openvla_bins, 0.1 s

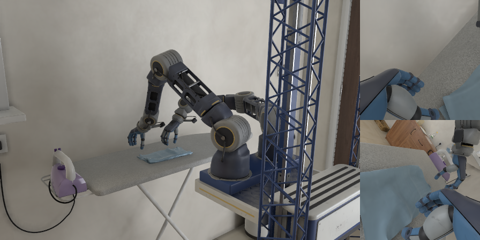R -49 117 1830, -7 97 23, -72 11 -69, 42, tips 13 12 104, 17 67 106, 3 66 105, -11 67 102. L -209 125 1721, -7 94 32, 68 28 -68, 47, tips 13 -10 105, 17 -69 106, 3 -69 105, -10 -69 102. Camera 1498, 0 -97 -25

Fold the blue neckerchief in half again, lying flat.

127 129 127 129 130 128 147 128 128 128 128 128 128 128 128 128 128 128 128 128 128 128 128 128 128 148 128 128 128 128 128 128 128 128 128 128 128 128
